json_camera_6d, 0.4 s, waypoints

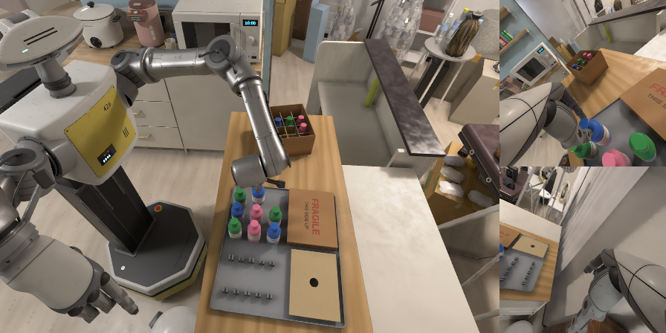R -237 203 440, 1 62 78, 88 38 -30, 71, tips 9 -10 133, 17 108 136, 6 47 81, -11 43 72. L 32 58 893, 1 62 78, -17 77 -61, 10, tips 15 -31 134, 16 -67 136, 7 -47 69, -11 -46 61. Base. Camera 900, 0 -62 -78
{"right": {"position": [-0.237, 0.203, 0.440], "rotation": [0.484, -0.687, 0.542, 0.875, 0.376, -0.304], "gripper": 0.071, "thumb": [0.009, -0.010, 0.133], "index": [0.017, 0.108, 0.136], "middle": [0.006, 0.047, 0.081], "ring": [-0.011, 0.043, 0.072]}, "left": {"position": [0.032, 0.058, 0.893], "rotation": [0.986, 0.126, -0.107, -0.166, 0.771, -0.615], "gripper": 0.010, "thumb": [0.015, -0.031, 0.134], "index": [0.016, -0.067, 0.136], "middle": [0.007, -0.047, 0.069], "ring": [-0.011, -0.046, 0.061]}, "base": [0.000, 0.000, 0.000]}

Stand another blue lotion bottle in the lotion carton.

{"right": {"position": [-0.238, 0.204, 0.440], "rotation": [0.482, -0.688, 0.542, 0.876, 0.376, -0.303], "gripper": 0.072, "thumb": [0.009, -0.010, 0.133], "index": [0.017, 0.112, 0.134], "middle": [0.006, 0.047, 0.081], "ring": [-0.011, 0.043, 0.072]}, "left": {"position": [0.043, -0.022, 0.858], "rotation": [0.984, 0.135, -0.112, -0.175, 0.771, -0.612], "gripper": 0.000, "thumb": [0.016, -0.045, 0.130], "index": [0.019, -0.053, 0.131], "middle": [0.007, -0.048, 0.068], "ring": [-0.011, -0.045, 0.061]}, "base": [0.000, 0.000, 0.000]}
